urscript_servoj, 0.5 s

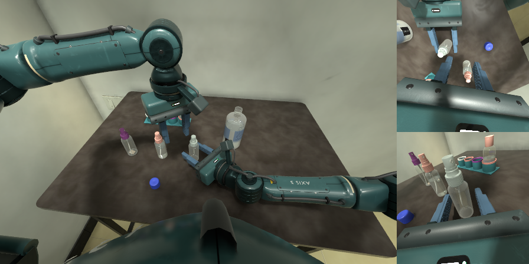R joints 56 36 -97 119 -30 -38 -91, 426 55 34, 64 74 -21, 76 -65 0, 50. L joints 98 33 -84 113 100 -97 -64, 382 89 156, 0 0 -100, -57 82 0, 44. Torso joints 268. Base. Head 5 45. Camera 110 7 441, 70 6 -71, 9 -100 0
servoj([0.9736, 0.6215, -1.6916, 2.0699, -0.5171, -0.6592, -1.5819]) # right
rq_move(138) # right
servoj([1.7091, 0.5687, -1.4684, 1.9713, 1.7526, -1.6902, -1.1139]) # left
rq_move(153) # left
set_torso([0.268])
set_base([0.000, 0.000, 0.0000])
set_head([0.0877, 0.7856])

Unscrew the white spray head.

servoj([0.9745, 0.6216, -1.6917, 2.0705, -0.5163, -0.6591, -1.5821]) # right
servoj([1.6551, 0.4749, -1.4490, 1.8511, 1.6891, -1.7051, -2.0364]) # left
